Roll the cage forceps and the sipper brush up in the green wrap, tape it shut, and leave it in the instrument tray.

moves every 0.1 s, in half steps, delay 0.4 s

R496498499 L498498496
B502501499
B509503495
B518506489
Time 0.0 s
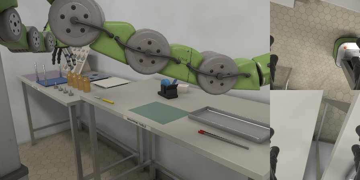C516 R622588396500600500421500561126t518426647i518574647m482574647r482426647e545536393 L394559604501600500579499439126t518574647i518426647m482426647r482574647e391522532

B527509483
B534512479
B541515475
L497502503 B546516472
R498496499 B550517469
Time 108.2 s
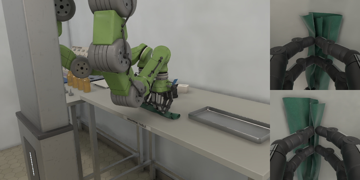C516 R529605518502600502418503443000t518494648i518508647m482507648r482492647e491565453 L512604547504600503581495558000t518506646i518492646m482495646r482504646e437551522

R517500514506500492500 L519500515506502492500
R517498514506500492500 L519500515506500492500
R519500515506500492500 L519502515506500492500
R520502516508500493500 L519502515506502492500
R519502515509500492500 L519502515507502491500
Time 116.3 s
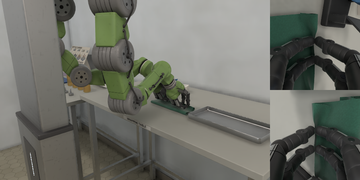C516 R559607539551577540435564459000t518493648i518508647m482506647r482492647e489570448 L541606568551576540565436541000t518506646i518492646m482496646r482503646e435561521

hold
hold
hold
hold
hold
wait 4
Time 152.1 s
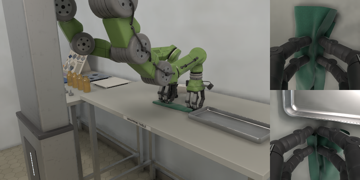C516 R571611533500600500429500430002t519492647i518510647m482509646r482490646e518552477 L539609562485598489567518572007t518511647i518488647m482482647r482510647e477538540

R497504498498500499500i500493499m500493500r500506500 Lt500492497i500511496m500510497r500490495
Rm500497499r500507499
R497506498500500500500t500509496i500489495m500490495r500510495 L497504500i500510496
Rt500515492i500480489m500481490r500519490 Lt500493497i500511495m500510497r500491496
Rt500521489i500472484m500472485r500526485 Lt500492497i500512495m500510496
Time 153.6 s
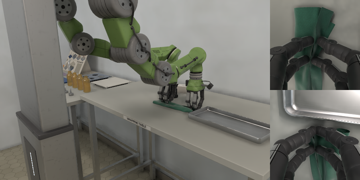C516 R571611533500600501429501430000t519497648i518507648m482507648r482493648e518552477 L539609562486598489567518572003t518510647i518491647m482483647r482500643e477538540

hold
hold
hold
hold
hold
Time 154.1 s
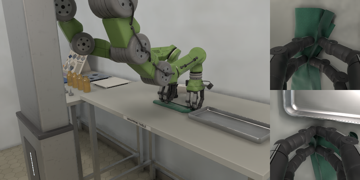C516 R571611533500600501429501430000t519497648i518507648m482507648r482493648e518552477 L539609562486598489568518571004t518512647i518492647m482481648r482498642e477538540

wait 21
R498502499 L494502498
R498498499 L494500498
R498496499 L495496496501496498500
R497492498 L495494496502498497500
R497486498 L492494497
R495484496 L494490498502498497500t500488494i500519490m500522490r500491496
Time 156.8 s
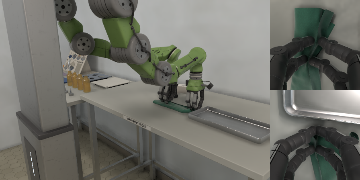C516 R571611533500600501429501430000t519497648i518507648m482507648r482493648e518552477 L539609562486598489568518571004t518512647i518492647m482480648r482497642e477538540

R495484496 L494488498502498497500
R492484497499500502500 L494486498504500495500m500523490r500490496
R491482495499502502500 L492486497504502495500t500486494i500519490m500524489r500489495
R489482491 L492486494504504495500t500486493i500519490r500488494
R487482487500502500500 L492486491504504495500i500520489m500525488
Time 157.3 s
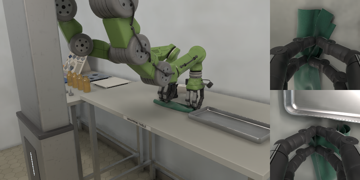C516 R571608533500600500429501430000t519497648i518507648m482507648r482493648e517552476 L538607562488599491568515572000t518508646i518494645m482483647r482497641e474539538

R487480487500504500500 L489484491504504495500t500485493i500521489m500526488r500487494
R484480488 L487482490504504495500
R485480490500504500500 L487482490504504495500t500484492
R488488493 L492488494502504497500r500487493
L494496498i500520489m500527487r500486493
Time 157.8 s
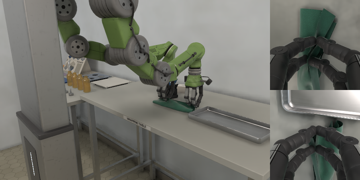C516 R569604531500600500428500431000t519497648i518507648m482507648r482493648e516553475 L537604561492599494570510571000t518508646i518495645m482483647r482497641e471541536

R498498499
hold
hold
hold
hold
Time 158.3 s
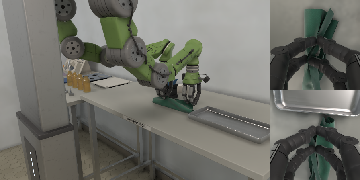C516 R566601529500600500426500433000t519497648i518507648m482507648r482493648e514553473 L535601560495600497572506569000t519508647i518496645m482482648r482496642e467542534

hold
hold
hold
hold
hold
hold
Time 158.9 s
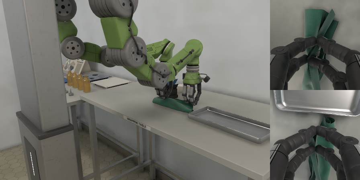C516 R566601529500600500426500433000t519497648i518507648m482507648r482493648e515553473 L535601560495600497572506569000t519508647i518496645m482482648r482496642e467542534

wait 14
R491490493 L491494495502502497500
R483480486500502500500 L486490492502504494500
R475476483500504500500 L481486488502504494500
R474478482498504499500 L483486486504504495500
R475484483498504499500 L483490486504504495500
R478486483500504500500 L484494488502506497500
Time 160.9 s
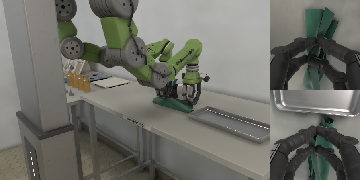C516 R565600529500600500426500433000t519497648i518507648m482507648r482493648e514553473 L535601560496600497573505568000t519508647i518496645m482482648r482496642e466542534

R478490483 L484498488501504498500
R478492483500502500500 L484498488501504498500
R478496483500502500500 L483498486
R475498483 L483498486500504500500
R475502480499502502500 L481500488
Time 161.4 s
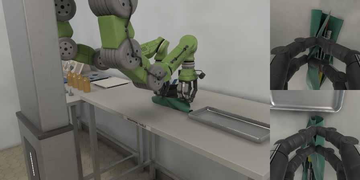C516 R559595524501600500423501436000t519497648i518507648m482507648r482493648e509555469 L531598556500600500576500565000t519508646i518496645m482482648r482496642e458545530

R475504480499504502500 L481504485
R475506480 L481506485500502500500
R476508481 L481508485500504500500
R475510480500502500500 L481508485
R475514480 L480510484
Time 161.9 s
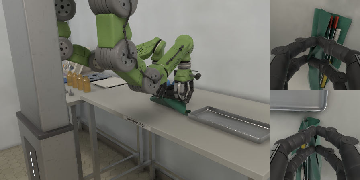C516 R554595520500600500422501437000t519497648i518507648m482507648r482493648e506556465 L527598553501600500577499563000t518509647i518497645m482482648r482496642e455546528

R475516480 L478510483
R476518481 L480512484500502500500
R483512486 L486508489
R492504494500502500500
hold
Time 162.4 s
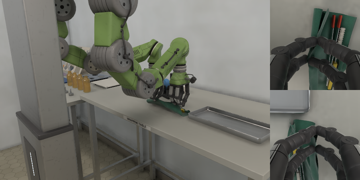C516 R547599515500600500421501438000t519497648i518507648m482507648r482493648e500559459 L522601549501600501578499562000t518509647i518497645m482482648r482496642e449549526

hold
L498500499
hold
hold
Lt500482491
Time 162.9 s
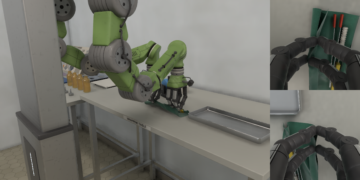C516 R545600513500600500421500439000t519497648i518507648m482507648r482493648e498561457 L520602548500600500579499561000t518510647i518497644m482482648r482496642e447549525

hold
hold
hold
hold
hold
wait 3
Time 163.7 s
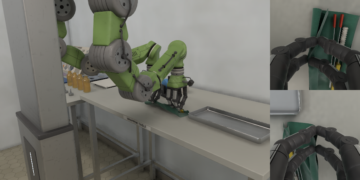C516 R545600513500600500421500439000t519497648i518507648m482507648r482493648e498561457 L520602548500600500579499561000t518510647i518497644m482482648r482496642e447549525

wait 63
R494506495 L494504495
R489512491 L491510493
R486516489 L487512490
R485514490 L487510490
R485514490 L486512492
R486514489 L485514493
R486512489499500502500 L486510492
R487510490 L486508489
R487508490 L486506489
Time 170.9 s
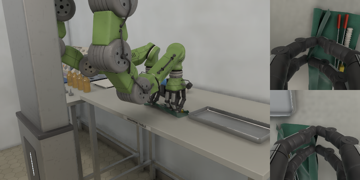C516 R543603511500600500421500439000t519497648i518507648m482507648r482493647e496562454 L518604546501600500579499561000t518510647i518497644m482482648r482496642e445551524

R486508489 L486506492
R484506488 L488504493
R484504488 L489504491
R486504489 L489502491
R486504489 L487502490
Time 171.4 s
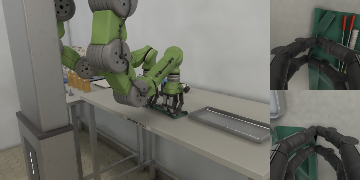C516 R540606509500600500421500439000t519497648i518507648m482507648r482493647e493564452 L515607544500600500579499561000t518510647i518497644m482482648r482496642e441552523

R486504489 L486502489
R486502489 L487502487
R486502489 L489502489
R486502489 L487502490
R486502489 L487500490
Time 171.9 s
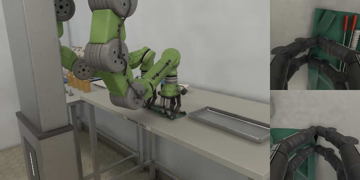C516 R537608506500600500421500439000t519497648i518507648m482507648r482493647e490565448 L512608542501600500579499561000t518510647i518497644m482482648r482496642e438553522

R484500488 L487500490
R484500488 L487500490
R486500489 L487500490
R491500493 L491500493
hold
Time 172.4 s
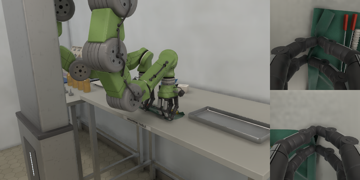C516 R533609504500600500421500439000t519497648i518507648m482507648r482493647e488565445 L510609540501600500579499561000t518510647i518497644m482482648r482496642e435554521

hold
hold
hold
hold
hold
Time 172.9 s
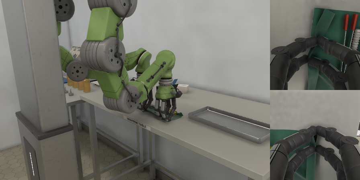C516 R531609502500600500421500439000t519497648i518507648m482507648r482493647e486565443 L507609538501600501579499561000t518510647i518497644m482482648r482496642e433554520

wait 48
R497498500i500473485r500526486 L498498499t500483491r500487493
Rt500511493i500482490m500482490r500517490 L497496500t500489494i500511494m500520491r500495497
R497498500t500496497i500499496m500499496r500501496 Lt500500498i500496500m500508496r500511503
R499498502t500487499i500511499m500511499r500489499 L498496499t500509500i500485502m500499499r500521505
Rt500486500i500513500m500513500r500488500 Lt500510500i500483502m500497499r500523505
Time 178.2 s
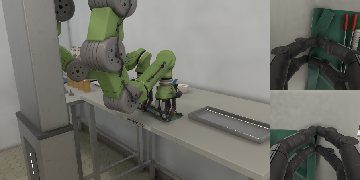C516 R531609502500600500421500439000t519497648i518507648m482507648r482493647e486565443 L507609538500600500579499561000t518510647i518497644m482482648r482496642e433554520

R499496502501500498500t500489501i500511501m500513501r500488501 L498496499i500486502
Rm500506500r500495500 Lt500503500i500494501r500507501
L498496499r500501500
hold
hold
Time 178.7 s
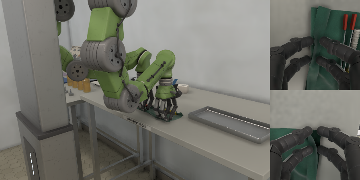C516 R531609502500600500421500439012t519486646i518514646m482514646r482486646e486565443 L507608538500600500579499561014t518516647i518487646m482484646r482513646e433554520

hold
R494496501499500502500 L495496496499500502500
R488492503498500503500 L492492494498500503500
R478494503496500505500 L487494490498500503500
R470496502496500505500 L483498486496502505500
R468500502496500505500 L480500487
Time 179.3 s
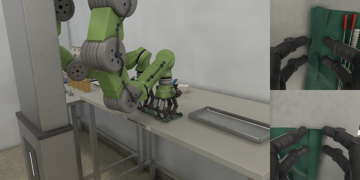C516 R531608502500600500421500439022t519481647i518519647m482520646r482481646e486565443 L507608538500600500579499561023t518520647i518480647m482481646r482520647e433554520

R472500501 L483500489498500503500
R483504499499500502500 L491502493
R493506499 L495506496
R497510500 L498510499
R498512499 L498514499
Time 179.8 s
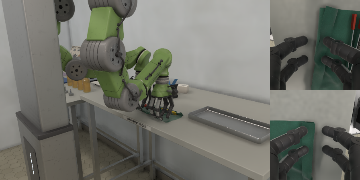C516 R525607503497600497421495439022t519481647i518519647m482520646r482481646e486564443 L504607535497600498579503561023t518520647i518480647m482481646r482520647e431553519

R498510499
hold
hold
hold
hold
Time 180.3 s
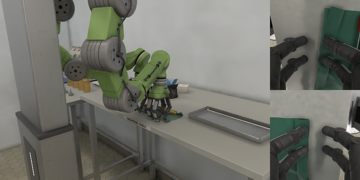C516 R523610503496600497421495439022t519481647i518519647m482520646r482481646e485565442 L503610535496600497579505561023t518520647i518480647m482481646r482520647e431554519

R498500499 L498502499
R498502499
R498502499 L498502499
R498502499 L498502499
R498502499
R497502498 L497502498
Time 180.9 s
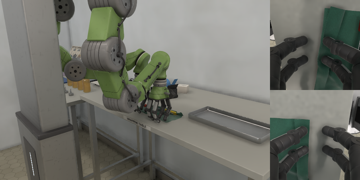C516 R523610503496600497421495439022t519481647i518519647m482520646r482481646e485565442 L503610535496600497579504561023t518520647i518480647m482481646r482520647e430554519

hold
R495500496r500500501 L495502496
R495500496
R494502495t499499500m500499500 L494502495
R494502495 L492500494
R492500494 L489500494
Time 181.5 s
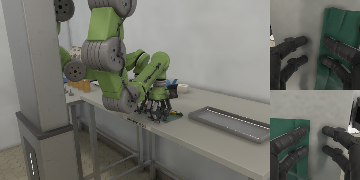C516 R523611503496600497421495439022t519481647i518519647m482520646r482481646e485565442 L503610535497600497579504561023t518519646i518480647m482481646r482519646e430554519

R492500494 L491500495
R491500493 L492500494
R491500493t501500500 L491500493
R491500493 L489500491
R491500493 L489500491
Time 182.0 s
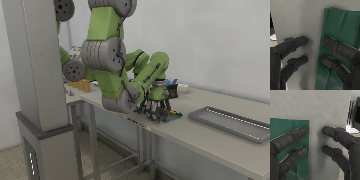C516 R522610502496600497421495439023t518480647i518519647m482519646r482481647e484565441 L502610534497600497579504561023t518519646i518480647m482481646r482519646e429554519

R489500491 L489500491t500499501
R489500491 L489500491
R489500491 L487500490
R487500490r500500499 L487500490
R487500490 L486500489
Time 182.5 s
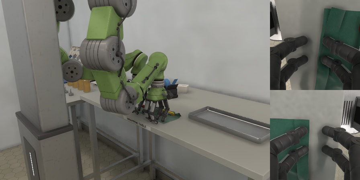C516 R520610501496600497421495439023t519480647i518519647m482519646r482481647e483565439 L500610532497600497579504561023t518519646i518480647m482481646r482519646e426554518

R486500489 L486500489t500501500
R486500489 L486500489t500501499
R486500489r500500501 L486500489
R487500490t500501500 L486500489
R491500493 L489500491
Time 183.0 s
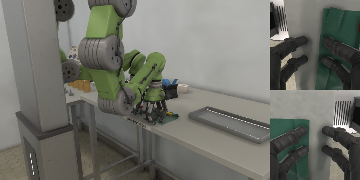C516 R517611499496600497421495439023t519480647i518519647m482519646r482481646e482565436 L497610530497600498579504561022t518518647i518480647m482481646r482519647e424554518

Rt499501500
hold
hold
R500498500t500499500m500501500r500499500 L500498500r500501500
R500488503i500501500 L502490501
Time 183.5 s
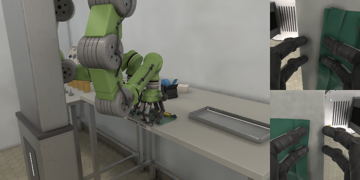C516 R514610496496600497421495439022t519481647i518519647m482519646r482481647e480565433 L494610528497600497579504561023t518520646i518480647m482481646r482519647e420554517

R502480507 L503482502
R506484512500502500500 L505484509
R509492517500504500500 L508492516
R515498522500506500500 L514496521500502500500
R517498526500506500500 L517498524500504500500
R515500522500506500500 L515498522500504500500
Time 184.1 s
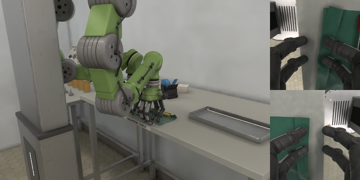C516 R515608497496600497421495439023t518480647i518520647m482520646r482480647e481564435 L495608528497600497579504561023t518520646i518480647m482481646r482520647e421553517

R512498517 L511500519500504500500
R507500508 L504502511
R502504501 L500506503
R498510499 L498510499501500498500
R498510499 L498512499
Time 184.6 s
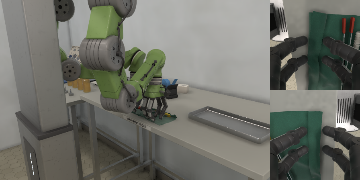C516 R518608503496600497418495443023t518480647i518520647m482520646r482480647e484565440 L498607533496600497580505559023t518520646i518480647m482481646r482520647e426553518

R498506499
R498502499
L498500499
hold
L498500499
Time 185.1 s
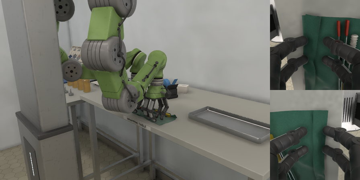C516 R520609504496600497418495443023t518480647i518520647m482520646r482480647e485565442 L499609535497600497581504558023t518520646i518480647m482481646r482520647e426554518

hold
R498502499 L498502499
R498504499 L498504499
R498506499 L498506499
R498504499 L498506499
R498504499
Lt500501501
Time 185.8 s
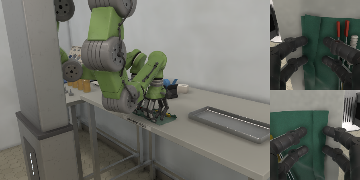C516 R520610504496600497418495443023t518480647i518520647m482520646r482480647e485566441 L499610535497600497581504558023t518520646i518480647m482481646r482520647e426554518

hold
L497502498
Rt501499500
Lt500502501
Rr500499501
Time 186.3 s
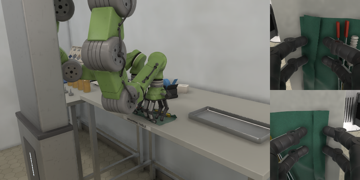C516 R520611504496600497418495443023t519480646i518520647m482520646r482481646e485566441 L499610535497600498581504559023t518520647i518480647m482481646r482520646e426554518

Lr500500501
Rt500499501r500498501
Rt500504501i500495500m500496501r500504501 L498504499t500495500i500505500m500504500r500495500
R498506499r500505500 Lt500494500r500494500
Rt500505500i500495500m500495500r500505500 L498506499t500494500i500505500
R497504498t500506500i500495500m500494500r500505500 Lt500495500i500505500m500504500r500495500
Ri500495500m500494500r500505500 L496504499t500495500i500505500m500504500r500495500
Rt500505500i500495500m500494500r500505500 Lt500495500i500505500m500504500r500495500
Rt500505500i500494500m500494500r500505500 Lt500495500i500506500m500504500r500495500
Rt500505500i500494500m500494500r500505500 L498502499t500495500i500505500m500504500r500495500
